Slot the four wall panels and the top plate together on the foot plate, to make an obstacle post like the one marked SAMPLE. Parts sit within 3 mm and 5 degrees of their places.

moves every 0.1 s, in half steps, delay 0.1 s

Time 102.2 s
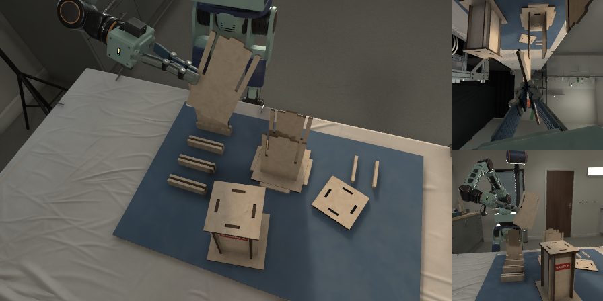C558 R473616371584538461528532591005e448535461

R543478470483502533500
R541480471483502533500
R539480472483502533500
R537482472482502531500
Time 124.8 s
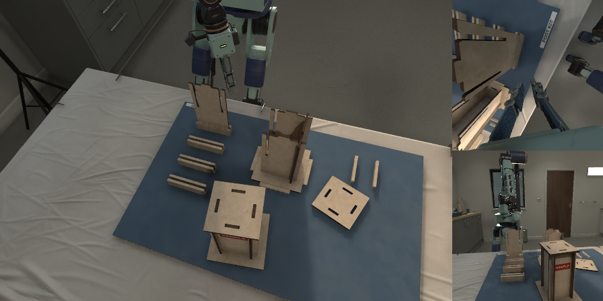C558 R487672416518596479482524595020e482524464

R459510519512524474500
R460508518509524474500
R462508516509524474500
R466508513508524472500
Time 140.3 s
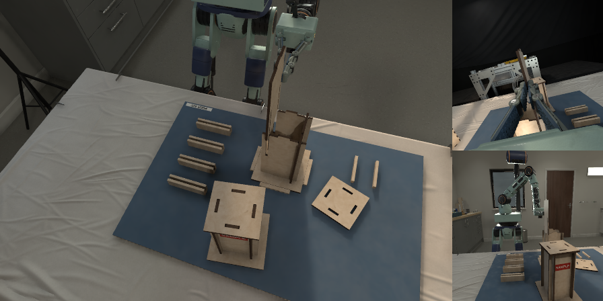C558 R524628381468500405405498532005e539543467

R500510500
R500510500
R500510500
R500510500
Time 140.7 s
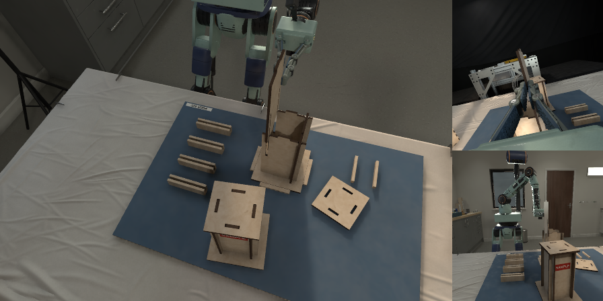C558 R524630381468500405405498532005e540545466

R498512501
R498512501
R500510500
R502510499
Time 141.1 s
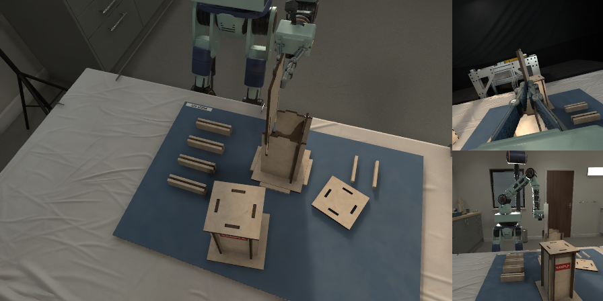C558 R523633381468500405405499532005e541547465

R500510500
R500510500
R500510500
R498510501
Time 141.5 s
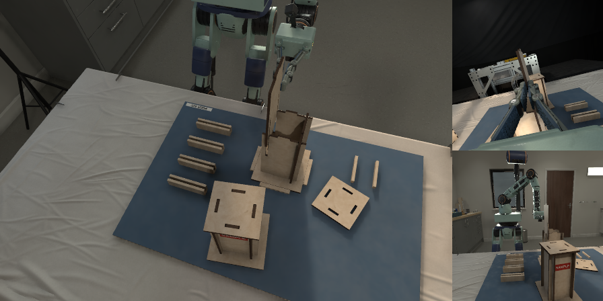C558 R524635381468500405405498532005e542549464

R498510501
R500512500
R500512500
R500512500
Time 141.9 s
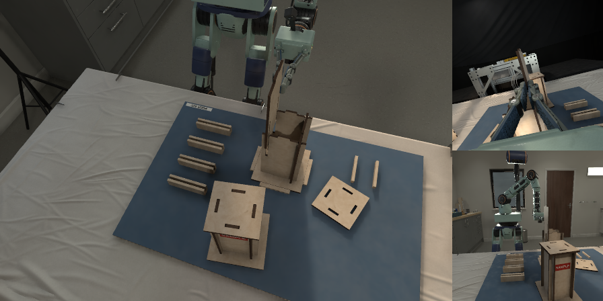C558 R523638381468500405405499532005e543551463

R500510500
R500510500
R500510500
R500510500
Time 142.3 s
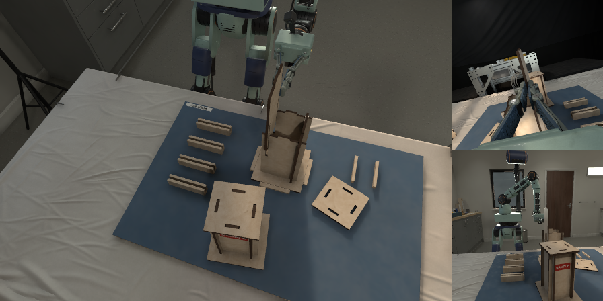C558 R523640381468500405405498532005e544553462

R500510500
R501512502
R501512502
R500512500
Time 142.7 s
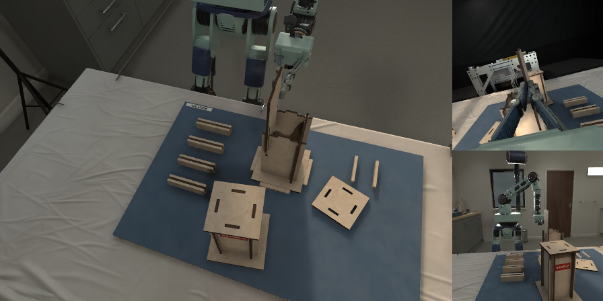C558 R524643381468500405405498532005e545556461

R500510500
R500510500
R500510500
R500510500
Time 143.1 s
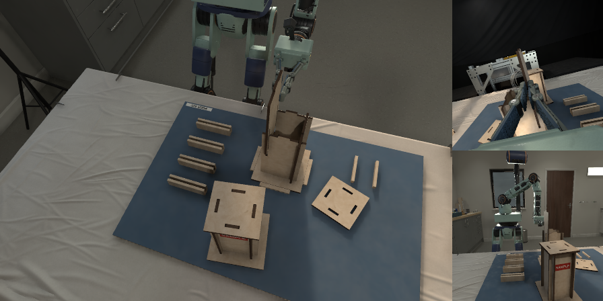C558 R524645381468500405405498532005e546558460

R500510500
R500510500
R499510498
R500510500
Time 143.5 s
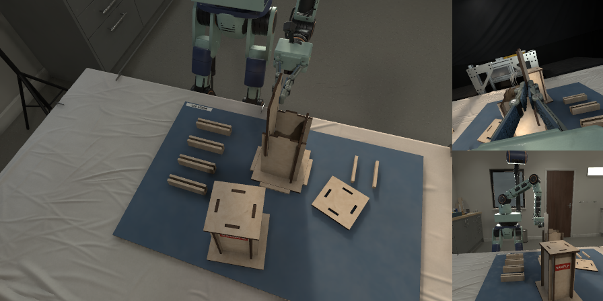C558 R523648381468500405405498532005e547560459

R500510500
R502506499
R500502500
hold
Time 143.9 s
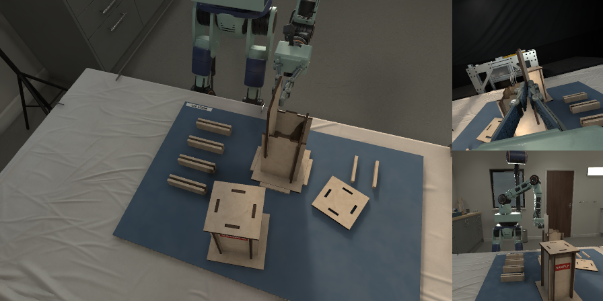C558 R524649381468500405405498532005e547562458

hold
hold
R500502500
R500506500
R500508500
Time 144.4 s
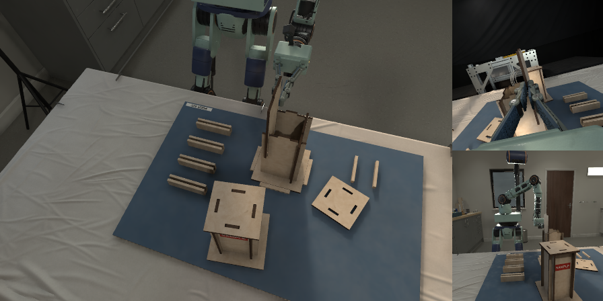C558 R524650381468500405405499532005e547562458

R500506500
R498506501
R498506501
R500506500
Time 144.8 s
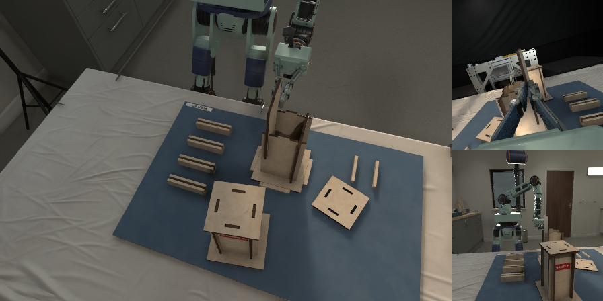C558 R523651381468500405405499532005e548564458

R500504500
R500506500
R500506500
R500506500
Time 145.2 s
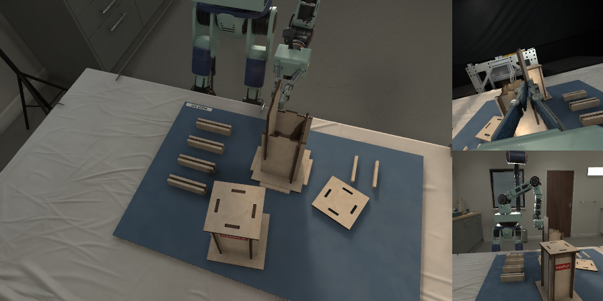C558 R523652381468500405405498532005e548565457

R500506500
R500506500499500498500
R500508500
R500510500
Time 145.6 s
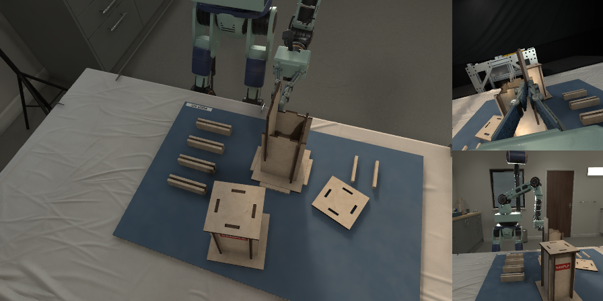C558 R523654381468500405405499532005e548567457

R500510500
R500510500
R498510501
R498512501
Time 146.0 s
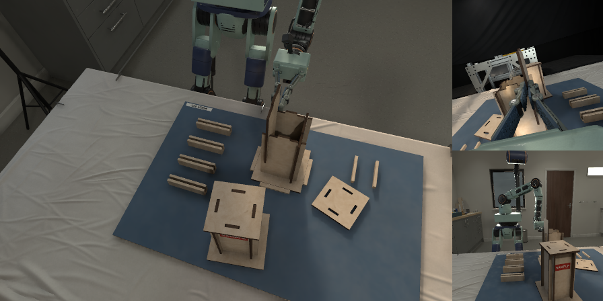C558 R523656381468500405405499532005e549569456

R500512500
R500510500
R500510500
R500512500
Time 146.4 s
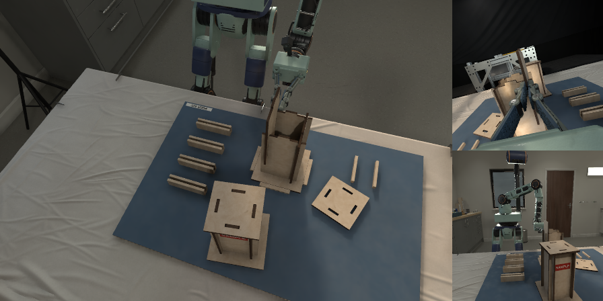C558 R523659381468500405405499532005e550572456

R500512500
R500510500
R500510500
R500512500
